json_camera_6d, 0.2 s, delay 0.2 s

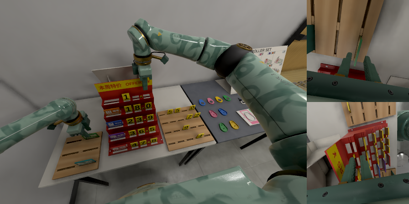R -41 -76 489, -1 67 74, 22 72 -65, 13. L -358 164 557, 0 68 74, -22 -72 66, 30. Base. Camera 592, 0 -68 -74
{"right": {"position": [-0.041, -0.076, 0.489], "rotation": [0.976, -0.154, 0.153, 0.217, 0.724, -0.655], "gripper": 0.013}, "left": {"position": [-0.358, 0.164, 0.557], "rotation": [-0.975, 0.161, -0.153, -0.222, -0.719, 0.658], "gripper": 0.030}, "base": [0.000, 0.000, 0.000]}

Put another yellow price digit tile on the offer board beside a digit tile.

{"right": {"position": [0.052, -0.051, 0.521], "rotation": [0.976, -0.159, 0.146, 0.216, 0.716, -0.664], "gripper": 0.030}, "left": {"position": [-0.358, 0.165, 0.557], "rotation": [-0.975, 0.161, -0.154, -0.223, -0.718, 0.659], "gripper": 0.030}, "base": [0.000, 0.000, 0.000]}
